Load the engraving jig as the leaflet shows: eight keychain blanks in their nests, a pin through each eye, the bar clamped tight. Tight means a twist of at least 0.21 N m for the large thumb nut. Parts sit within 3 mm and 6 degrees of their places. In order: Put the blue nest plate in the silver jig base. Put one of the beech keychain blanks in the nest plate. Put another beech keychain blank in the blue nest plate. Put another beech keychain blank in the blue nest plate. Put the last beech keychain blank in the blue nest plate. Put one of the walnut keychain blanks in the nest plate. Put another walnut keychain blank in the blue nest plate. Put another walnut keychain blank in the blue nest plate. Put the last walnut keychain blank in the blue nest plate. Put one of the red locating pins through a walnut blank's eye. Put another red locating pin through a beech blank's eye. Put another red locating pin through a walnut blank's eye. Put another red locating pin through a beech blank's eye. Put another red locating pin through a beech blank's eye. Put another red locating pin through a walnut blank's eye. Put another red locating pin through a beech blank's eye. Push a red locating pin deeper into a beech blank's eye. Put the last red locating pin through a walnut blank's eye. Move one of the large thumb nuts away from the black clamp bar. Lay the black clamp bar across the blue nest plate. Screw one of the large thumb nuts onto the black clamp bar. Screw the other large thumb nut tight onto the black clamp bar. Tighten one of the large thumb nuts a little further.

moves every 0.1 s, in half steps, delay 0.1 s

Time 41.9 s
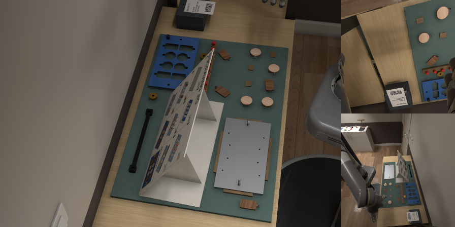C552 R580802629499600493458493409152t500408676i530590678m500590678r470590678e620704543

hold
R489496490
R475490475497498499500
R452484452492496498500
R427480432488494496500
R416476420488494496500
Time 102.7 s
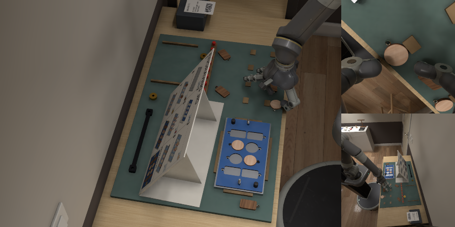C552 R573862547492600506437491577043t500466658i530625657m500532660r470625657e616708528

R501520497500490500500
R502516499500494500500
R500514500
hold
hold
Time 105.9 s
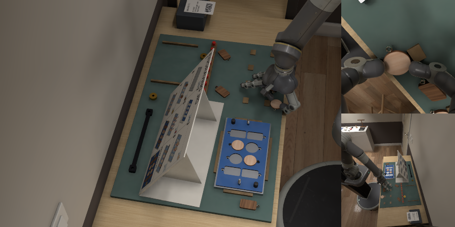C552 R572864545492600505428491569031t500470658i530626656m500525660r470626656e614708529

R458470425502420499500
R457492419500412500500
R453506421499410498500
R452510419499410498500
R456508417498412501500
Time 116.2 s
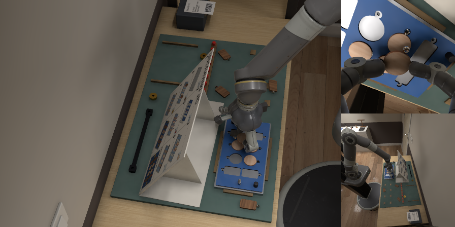C552 R538855499496600508468491594031t500470658i530621660m500525660r470626656e603712511

R474532446
R487528475e472518494
R497520495e483510503
hold
R500502500
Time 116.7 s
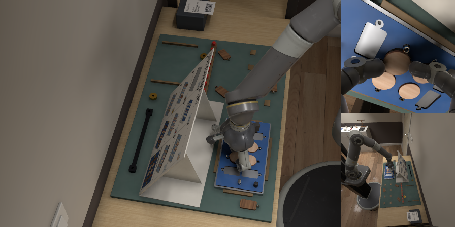C552 R534862489495600508467491594031t500470658i530621660m500525660r470626656e594718506

R500500500
hold
hold
hold
R500502500
R501504502501502497500
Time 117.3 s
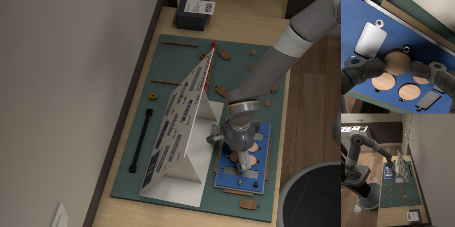C552 R534862489495600508467491594031t500470658i530621660m500525660r470626656e594718506

R501506502
R500508500
hold
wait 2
Rt500502499i500503498m500497499
R500498500t500499500i500501500m500499500
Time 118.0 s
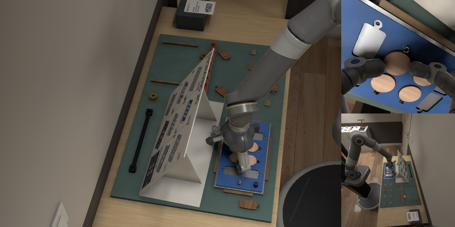C552 R534863489496600508468491594031t500470658i530621660m500525660r470626656e592719506

R500496500t500498500m500502500
R502494499500498500500t500497500i500499501m500503500
R503492498500496500500t500493500i500501500m500509500
R504486491500490500500t500492503i500502498m500511504r500499501
R511478468500472500500t500494503i500503497
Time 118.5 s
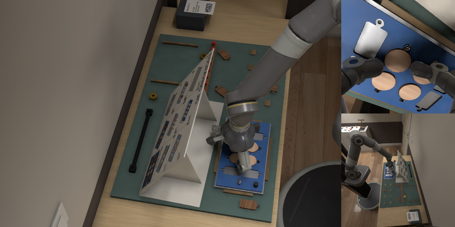C552 R534862488496600508466491594038t500467658i530621660m500528660r470626656e593718506

R516476443500450500500
R523478423500432500500i500505496
R524482413500420500500
R520486410500416500500
R516494412500418500500i500501499
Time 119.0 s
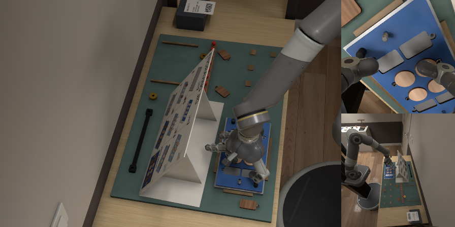C552 R539856472492600505424491564052t500461661i530624658m500537664r470625656e597716504

R511506418500424500500
R506514426497434499500t500500501
R504516450497456499500
R501512476498478501500
R501506490500492500500
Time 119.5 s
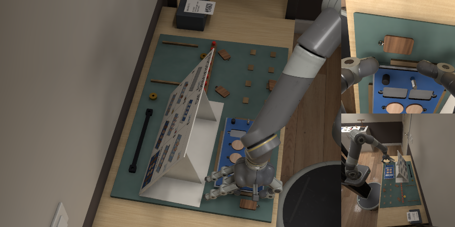C552 R542858452491600499400491504052t500461662i530625657m500537664r470625656e593719499

hold
hold
hold
hold
hold
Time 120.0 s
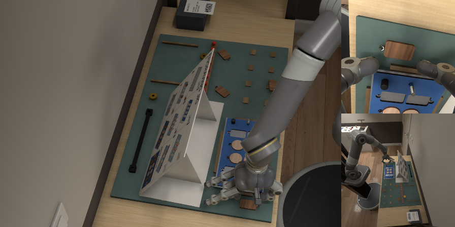C552 R542859451491600499400491500052t500461662i530625657m500537664r470625656e592720498

R499514503
R500526504
R500532504
R499528503498502501500
R499522503
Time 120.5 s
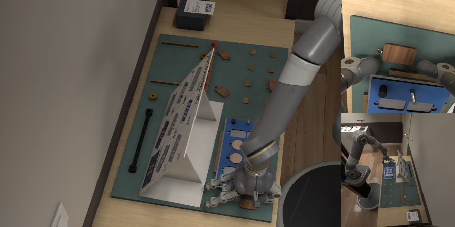C552 R542864452491600499400491501052t500461662i530625657m500537664r470625656e589722497

R499514503
R500508500
R500504500
hold
Rt500499500
Rt500503497m500496496
Rt500505496
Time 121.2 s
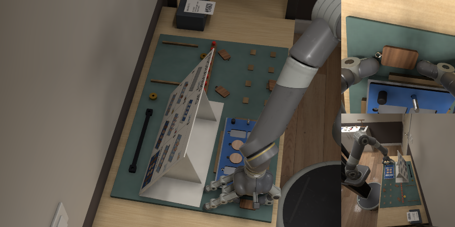C552 R542867452491600498400491501052t500461661i530625657m500537664r470625656e587724497

Rm500496497
Rm500497499
Rm500496500
Rt500501501
Rt500499502m500496499r500499501
Rt500505499i500495504m500489495r500494505
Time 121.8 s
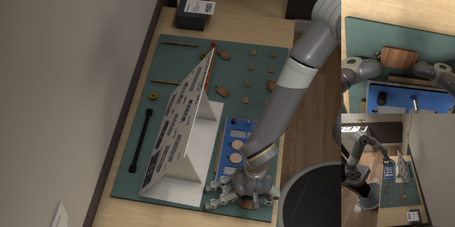C552 R542867452491600498400491501042t500465658i530625657m500531661r470625656e587724496

Rt500509497i500493506m500483492r500493506
Rt500511496i500493506m500482491r500493506
Rt500513495i500492506m500479490r500492506
Ri500492506m500478490r500492506
Rt500514494i500492506r500492506
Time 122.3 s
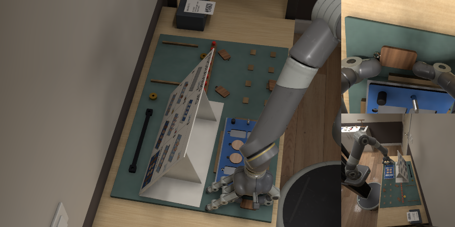C552 R542867452491600498400491501042t500465659i530617664m500530660r470617664e587724497

Ri500508494r500508493
Ri500511491r500511491
Ri500508493r500511491
Ri500507494r500508494
Ri500506495r500505496
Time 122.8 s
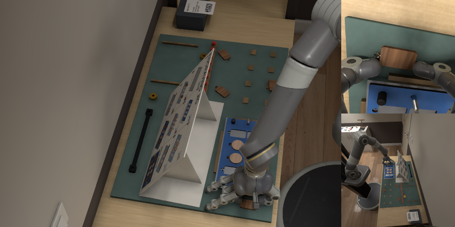C552 R542867452491600498400491501042t500465658i530620660m500530660r470621660e587724497

hold
hold
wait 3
R500498500
R500494500
R500482500
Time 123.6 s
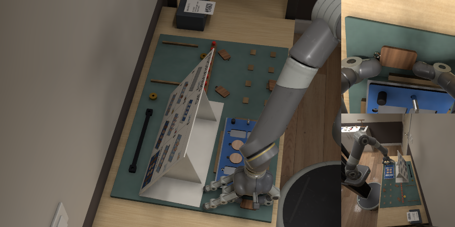C552 R542867452491600498400491501042t500465659i530627655m500530660r470626655e587724497

R501470502
R501460513
R502454529
R504462556502498499500
R507474580
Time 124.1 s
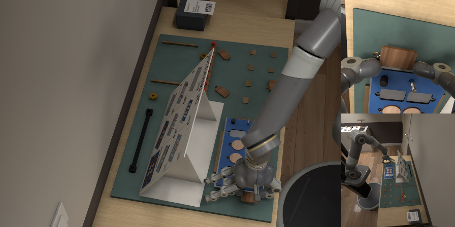C552 R542858455490600498400490501042t500465659i530626655m500530660r470626656e593719501

R510488592502498499500
R511498590
R509518560
R505534530502500499500
R501534509
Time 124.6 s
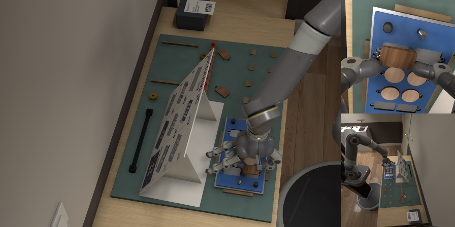C552 R545856477490600499400490499042t500465659i530626655m500530660r470626655e600714510

R500522500
R502510499
hold
hold
hold
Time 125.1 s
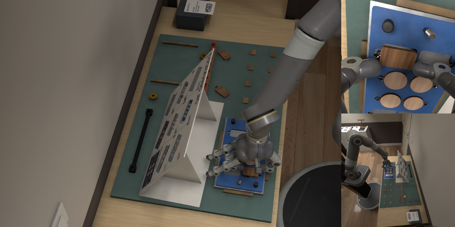C552 R545862478491600499400491499042t500465659i530626655m500530660r470626656e596716509

R498502501502500499500
R497504499
R499506498
R501508502
hold
hold
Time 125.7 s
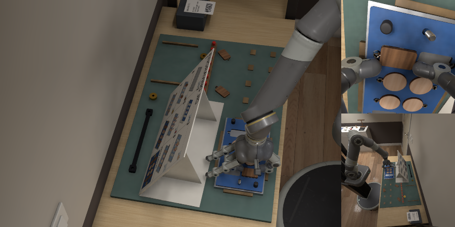C552 R544863478491600500400491499042t500465659i530626655m500530660r470626656e595717509

R502500499
hold
Rt500511496m500483493r500501499
R500498500t500501500m500503501r500500499
Rt500493503m500519507r500499500
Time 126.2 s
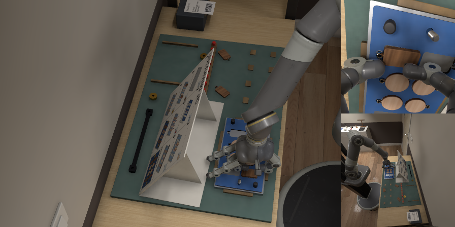C552 R545863478492600500400492499019t500471656i530626655m500513653r470626655e595717509

R494496501t500490508m500521509
R498494501t500493504
R501490506i500499501r500504496
R505484516t500499498
R515480547501500502500i500499501
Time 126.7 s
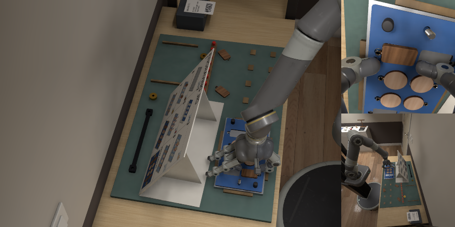C552 R545862478491600500400491499050t500463662i530626655m500536663r470621661e596716509

R523476580502500503500t500499499i500499501
R533478602500500504500
R536482612
R537484616502500503500
R537484616502502503500
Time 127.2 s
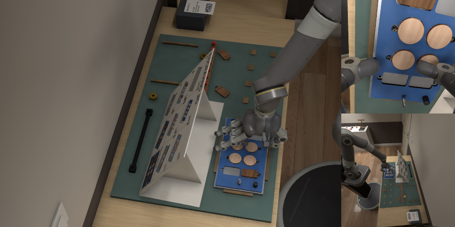C552 R552856500488599501401488499051t500462661i530625657m500536663r470621661e609709517

R537486613502502503500
R534492613502500503500
R533502611502500503500
R532512612502502503500
R534516615502502503500
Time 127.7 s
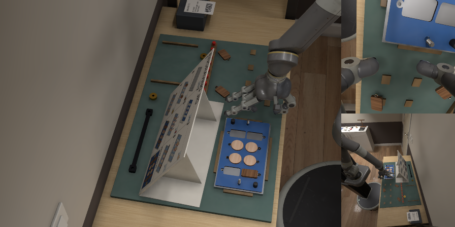C552 R562854532484599501401484499051t500462661i530625657m500536663r470621661e623705524

R535514617502500503500
R535514610502500503500
R531516596502502503500
R520514567
R510510539
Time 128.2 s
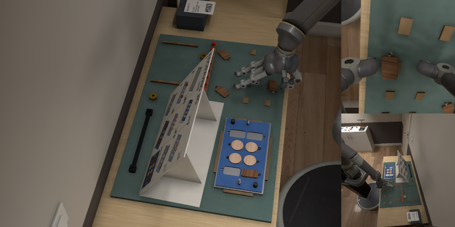C552 R571858562480598502402480500051t500462661i530625657m500536663r470621661e623707535

R504504514
R501502502
R500500500
hold
R500502500t500504497m500496497r500504496
